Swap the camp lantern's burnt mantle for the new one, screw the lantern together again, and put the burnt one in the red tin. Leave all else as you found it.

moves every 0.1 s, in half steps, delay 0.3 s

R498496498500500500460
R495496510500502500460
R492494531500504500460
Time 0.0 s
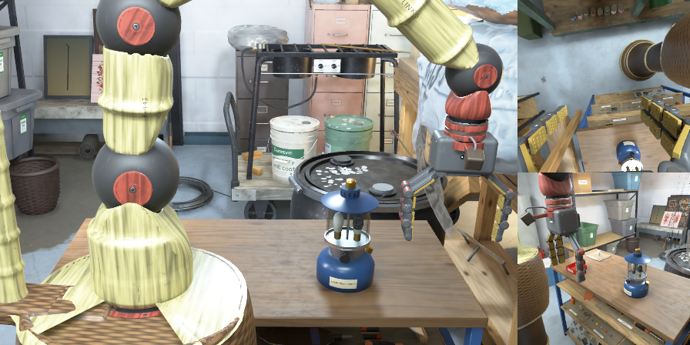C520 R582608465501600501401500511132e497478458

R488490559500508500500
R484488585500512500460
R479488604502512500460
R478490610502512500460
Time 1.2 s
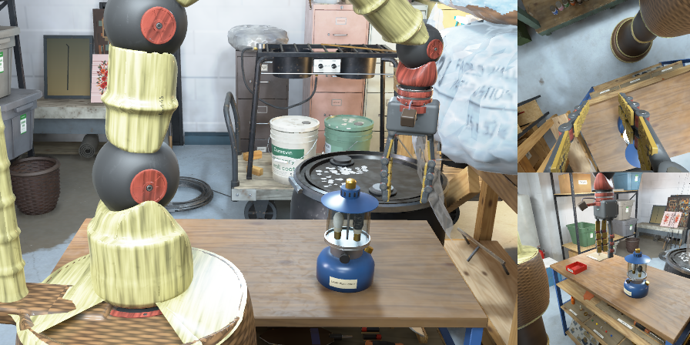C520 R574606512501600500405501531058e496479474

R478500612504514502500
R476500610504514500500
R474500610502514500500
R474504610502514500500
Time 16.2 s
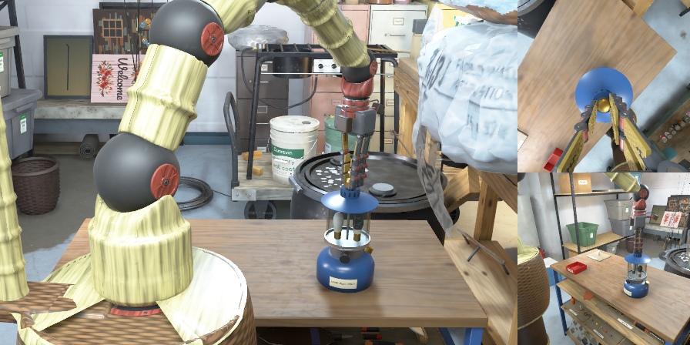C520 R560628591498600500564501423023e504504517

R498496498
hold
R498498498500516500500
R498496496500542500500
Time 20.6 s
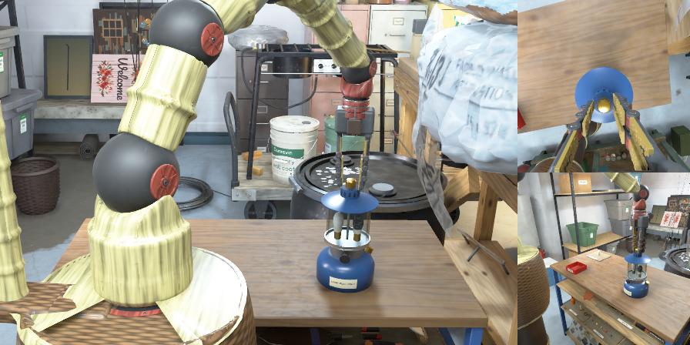C520 R559629591499600498598501482036e505505517

hold
hold
R498496496500484500500
R498496496500458500500
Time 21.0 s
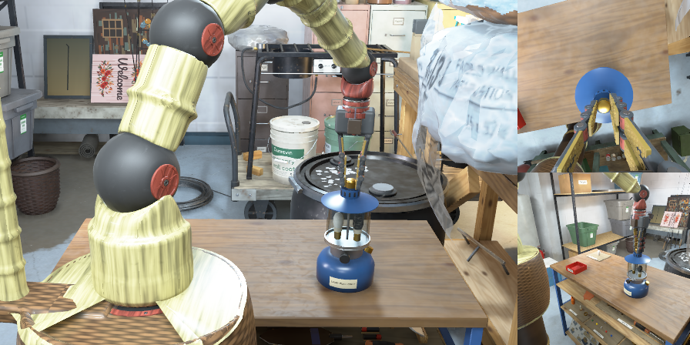C520 R559629591499600498598501482024e505505517

R498496496500430498500
R498496496500408500500
R498496498500396500500
R496496498502392500500
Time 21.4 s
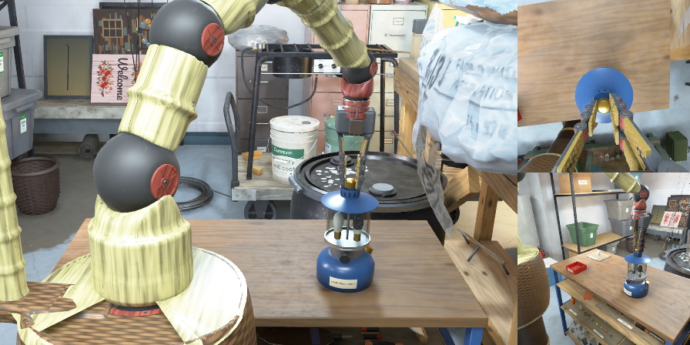C520 R559629591499600498600501495024e505505517

R496496498502392500500
R496496498500392500500
R496496498500392500500
R496496498502392500500
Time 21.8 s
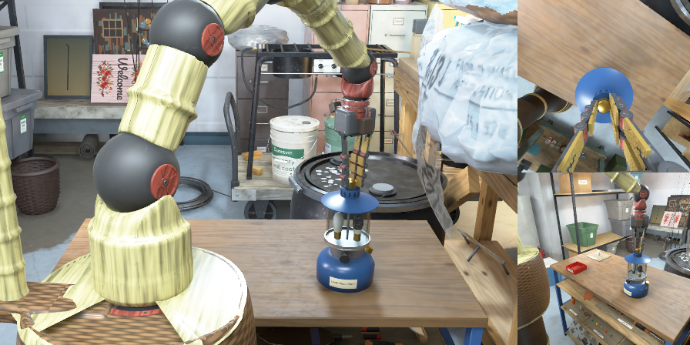C520 R558629590500600498579501561024e505505517

R496496498502392500500
R496496496502392500500
R496496496502392500500
R494494496500392500500
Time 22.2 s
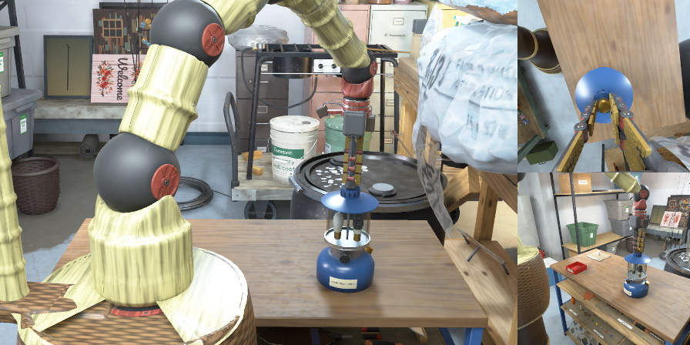C520 R558629589501600499513501599024e505505517

R494494496500392500500
R494494496500392502500
R496494496500392502500
R496494496500392502500
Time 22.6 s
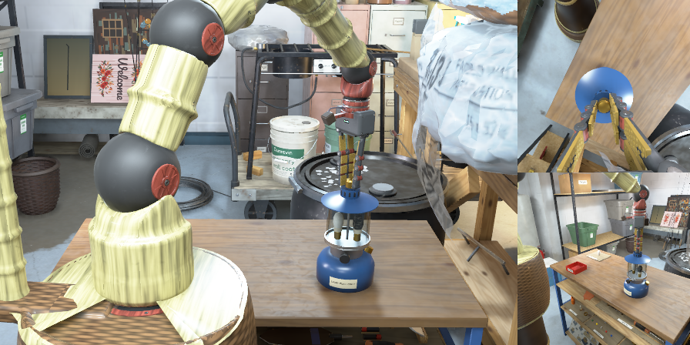C520 R559629588502600500439501579024e504505517

R496494496500392502500
R496494494500392502500
R498494494500392502500
R498494494500392500500
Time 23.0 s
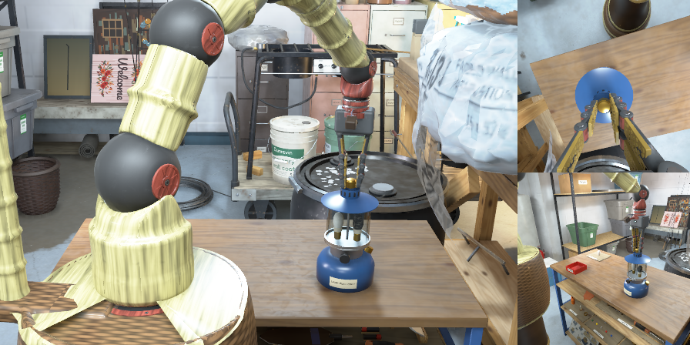C520 R560629587501600501401501514024e504504517

R498494496498392500500
R498494496498392500500
R498494496498392500500
R498494494498392500500
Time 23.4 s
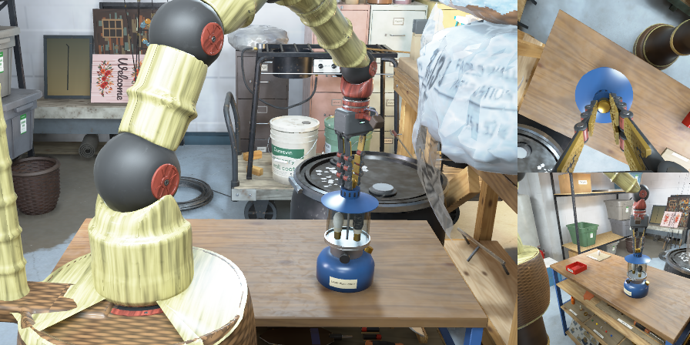C520 R561629588500600502420501440024e504504517

R498494494498392500500
R498494496498392500500
R498494496500400500500
R498492496500414500500
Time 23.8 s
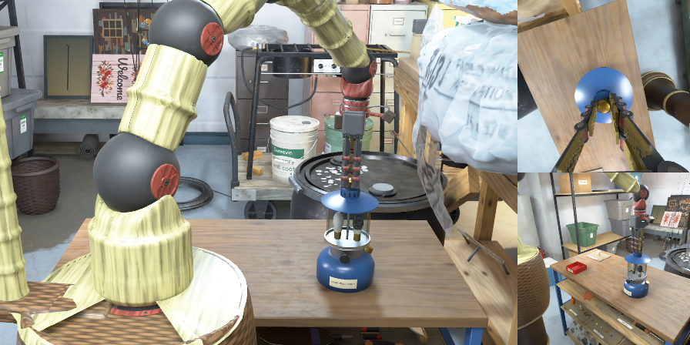C520 R561629590499600501476501403024e504505517

R498492496500442500500
R498492496500472498500
hold
hold
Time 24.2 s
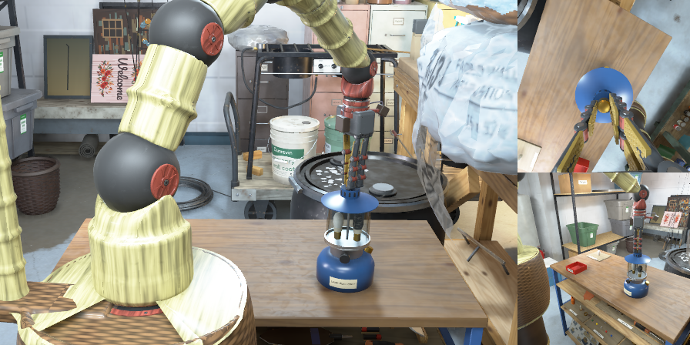C520 R561629591498600500548501412024e504505517

R498492496498502500515
hold
hold
R498492496500500498500
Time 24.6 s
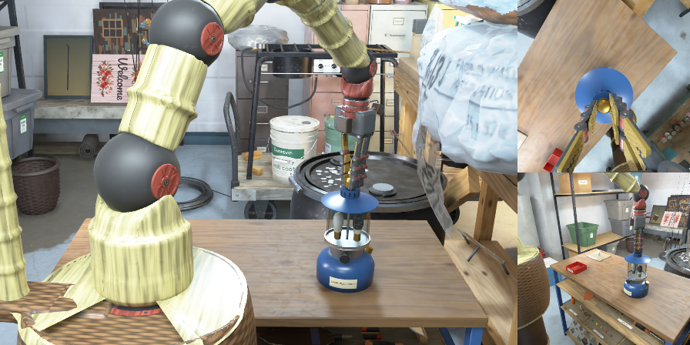C520 R560629591498600500564501423024e504504517

hold
hold
hold
hold
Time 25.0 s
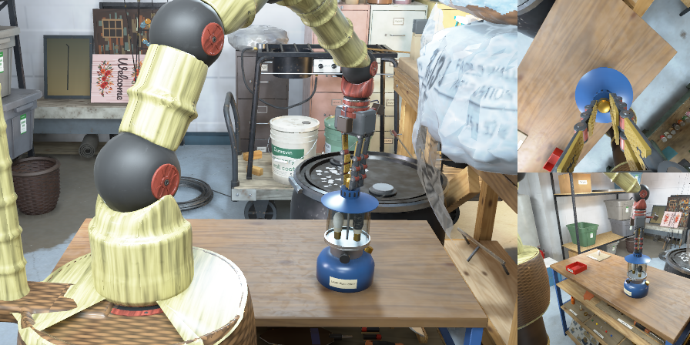C520 R560628591498600500564501423026e504504517

R498498500500506500500
R498498498500530500500
R496496496500560500500
R496496496500588500500
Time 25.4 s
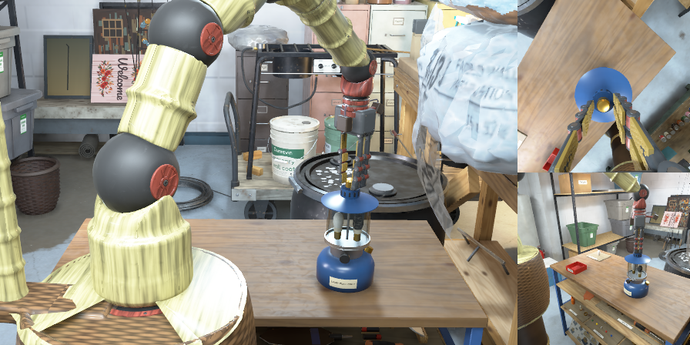C520 R561628591499600499564500423039e504505517

R498496496500604500500
R498496496500610500500
R496496496500612500500
R496496496500614500500
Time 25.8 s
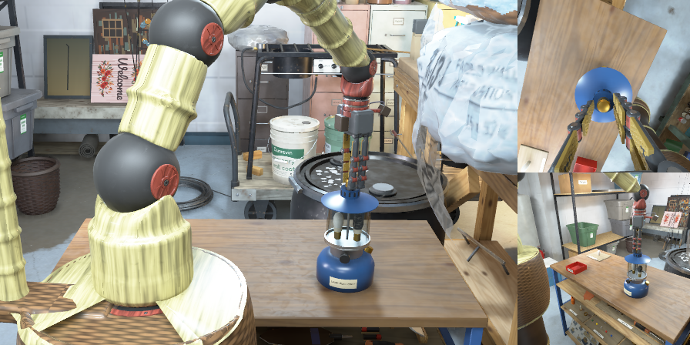C520 R561628590498600500530500405039e504505517

R498496498500614498500
R500496498500614498500
R498496498500614500500
R498496498500614500500
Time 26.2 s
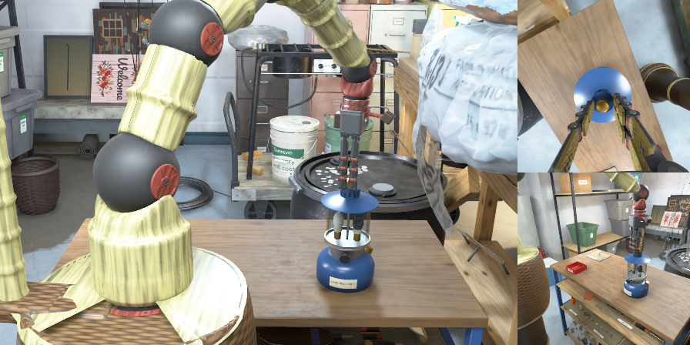C520 R561628589498600501461500408039e504505517

R498496498500612500500
R498496498500612500500
R498496498500614500500
R498496498500614500500
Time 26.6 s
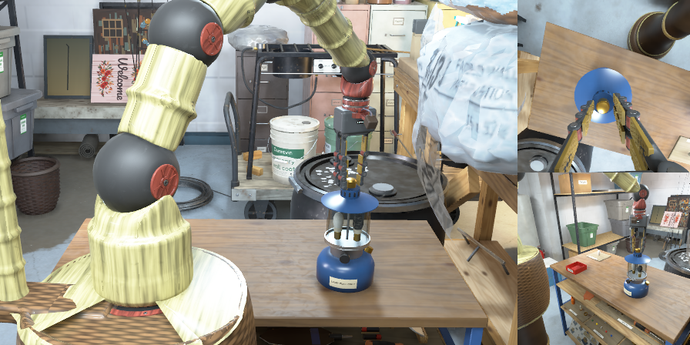C520 R561628587500600501406500466039e504505517

R496496498500614500500
R498496496500614500500
R498498496500612500500
R498498496500612500500
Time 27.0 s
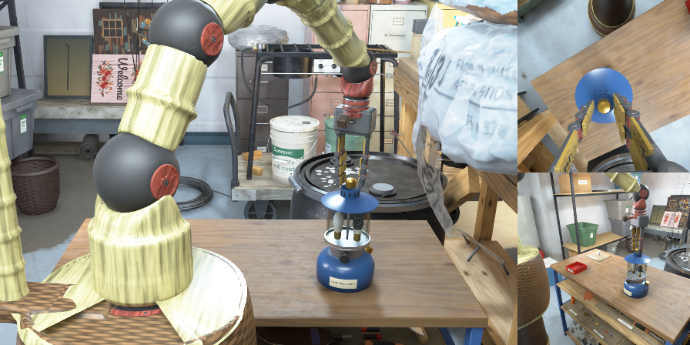C520 R559628587501600501411501546039e504505517

R498496498500614500500
R498496498500614500500
R498496498500614498500
R496496498500612498500
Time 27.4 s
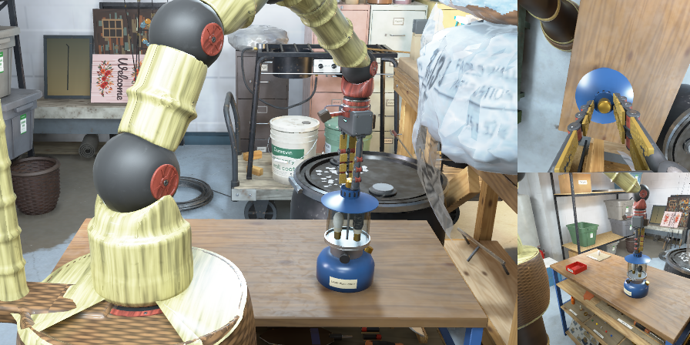C520 R558629588501600499482501598039e505505517

R496496498500612500500
R496496496502614500500
R498496496500614500500
R498496498500614500500
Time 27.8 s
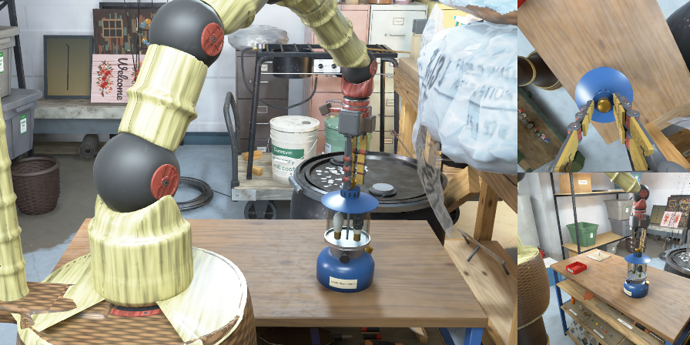C520 R558628590501600498560501580039e504505517

R498496498500610500500
R498496498500596498500
R498496498500578498500
R498496498500546500500
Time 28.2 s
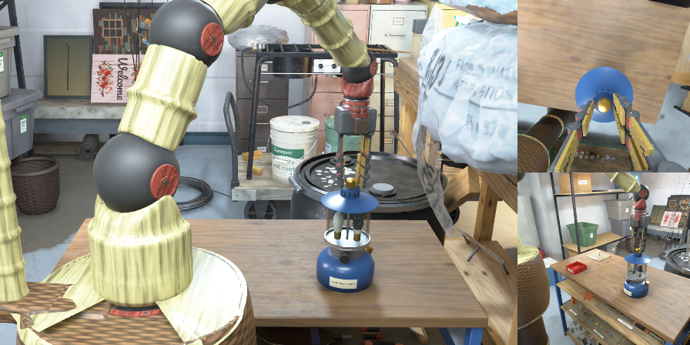C520 R559628591499600498599501510039e505505517

hold
R498496498500502500500
R498496498500500500477
hold
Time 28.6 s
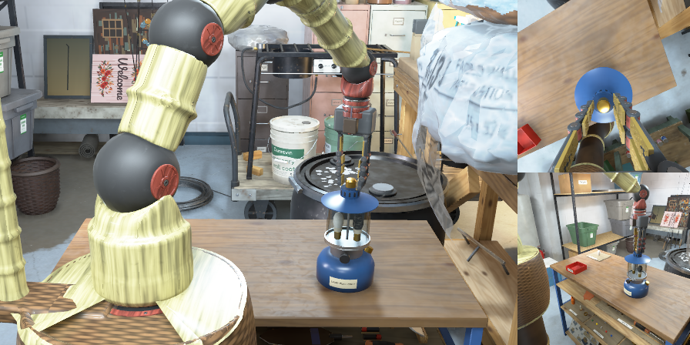C520 R560629591499600499590501456039e505505517

hold
hold
hold
hold
hold
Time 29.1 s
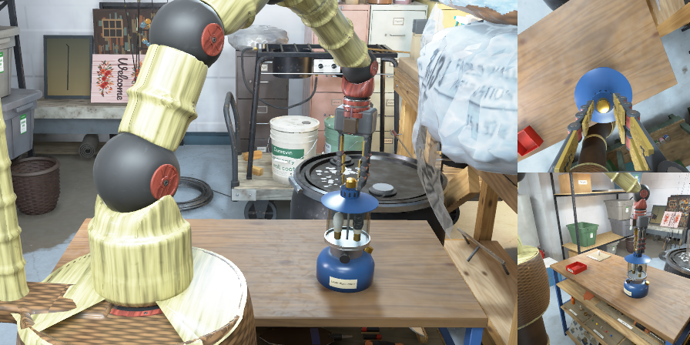C520 R560628591498600499589501455039e505505517

R498496496
hold
hold
R498496496500494498500
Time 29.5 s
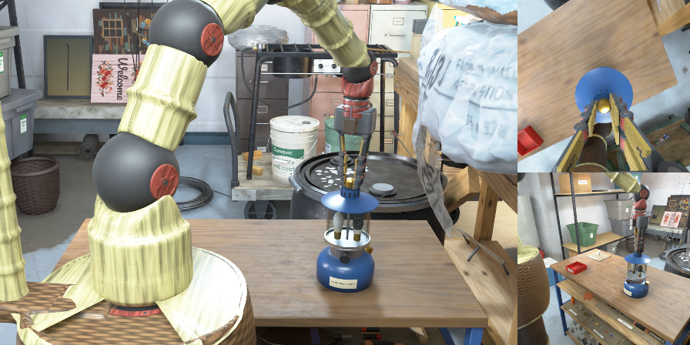C520 R560629591498600499589501455024e505505517

R500496496500472498500
R500496498500444500500
R500496498500416500500
R500496498502398500500
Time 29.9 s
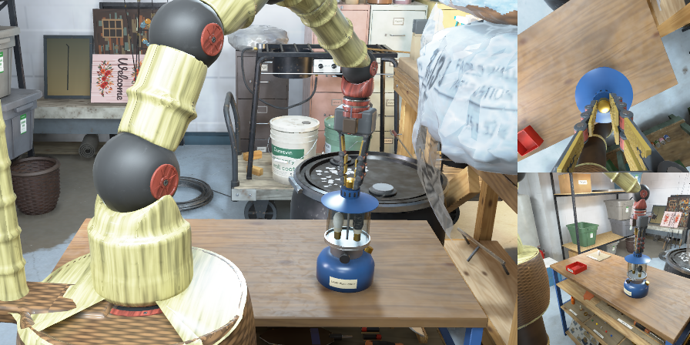C520 R560629591498600499590501456024e505505517

R498496498502392500500
R498496498500390500500
R498496498500390498500
R498496498502390500500
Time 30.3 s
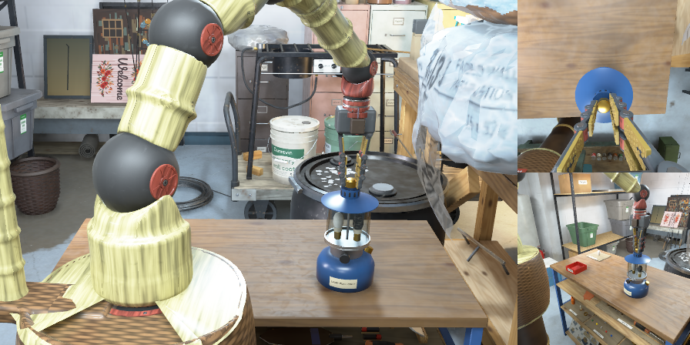C520 R559629591499600498600501499024e505505517

R496496498500390500500
R496496498500390500500
R496496496500392500500
R496496496502392500500
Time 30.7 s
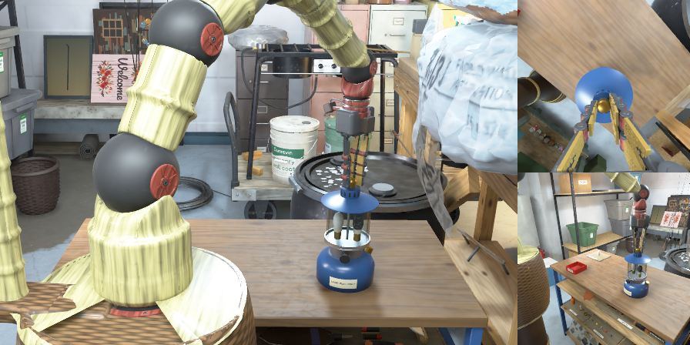C520 R558628590500600498571501570024e505505517

R496496496500390500500
R496496498500390500500
R498496498500392500500
R498496498500392500500
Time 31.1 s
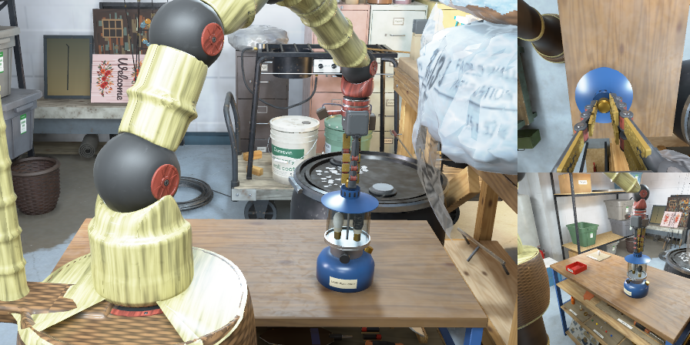C520 R558628589501600499500501600024e504505517

R496496496500390500500
R496496496500390500500
R496496496500392500500
R496496496500392500500
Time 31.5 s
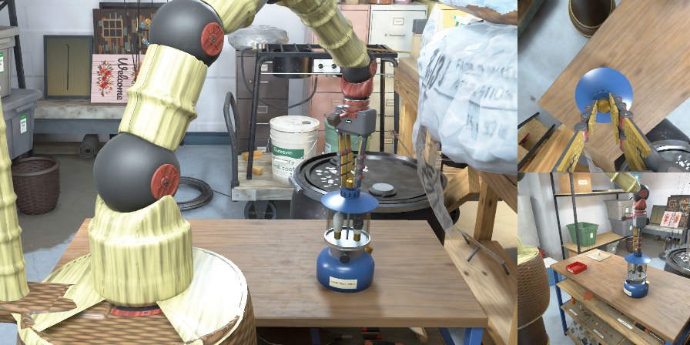C520 R559628588502600501429501571024e504505517

R496496496500390500500
R496496496500390500500
R496496496500392500500
R496496496500392500500
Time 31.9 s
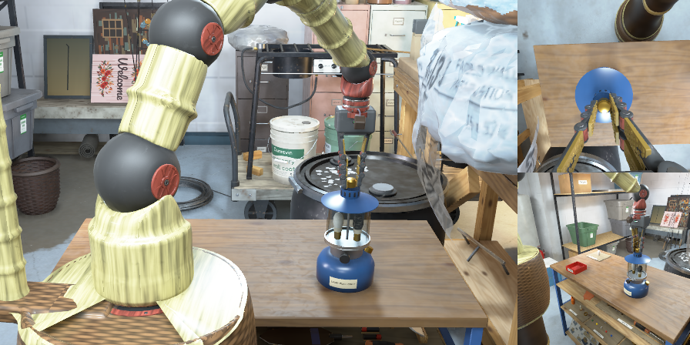C520 R560628588501600502401501490024e504505517

R496496496500390500500
R496496496500392500500
R498496496500406500500
R498496496500426500500
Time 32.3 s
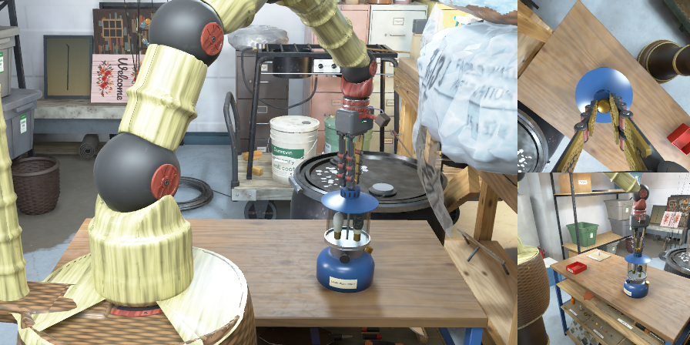C520 R561628589499600502437501422024e504505517

R498488496500456500500
R498482496
R498482498
hold
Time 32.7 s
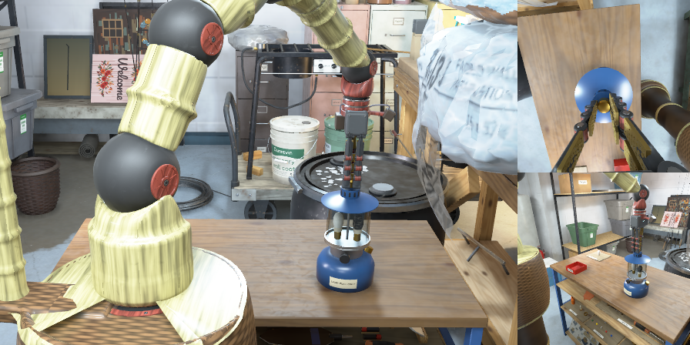C520 R561628590498600501499501400024e504505517

hold
hold
hold
R496496496
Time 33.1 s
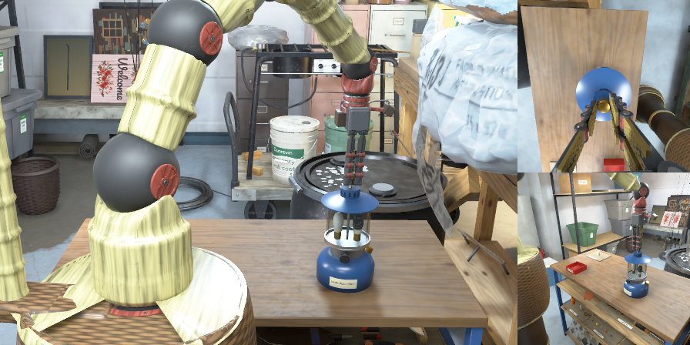C520 R561626590498600501507501400024e504504516

R496494496
hold
hold
hold
R498476498
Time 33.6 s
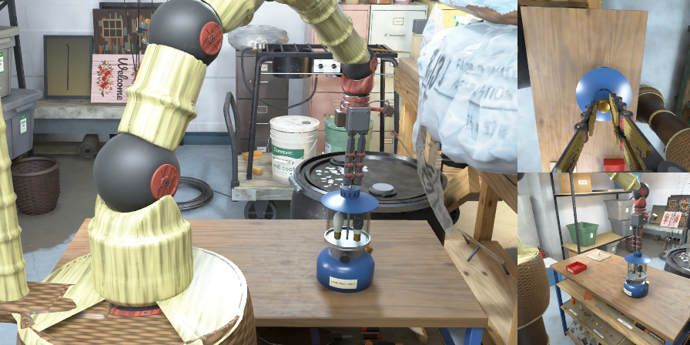C520 R561626590498600501507501400024e504504516

R502458498
R521452484
R542468467
R561500453
R570536447
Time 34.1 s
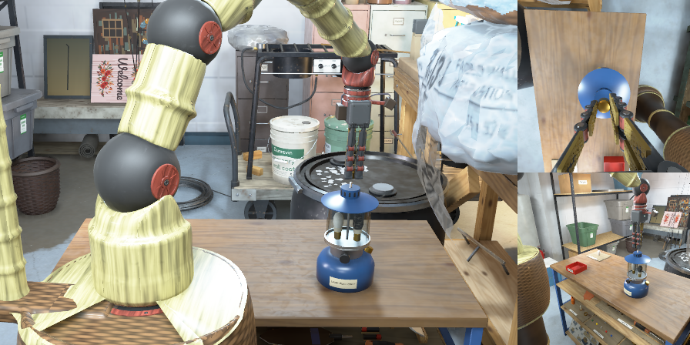C520 R562621590499600501507501400024e503502515

R568566447
R563576453
R555586458
R551592462
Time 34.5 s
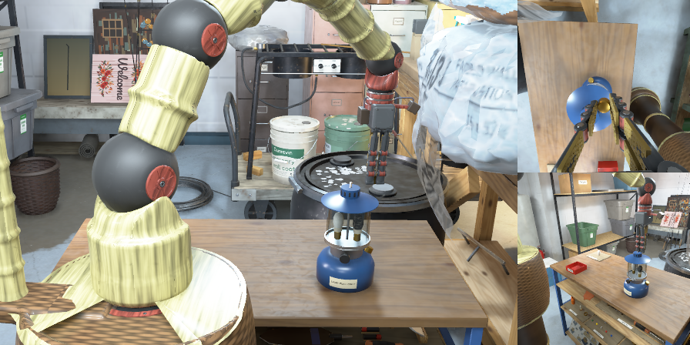C520 R575624580497600501507501400024e509503512

R548594468
R542594473
R538598473
R536600475
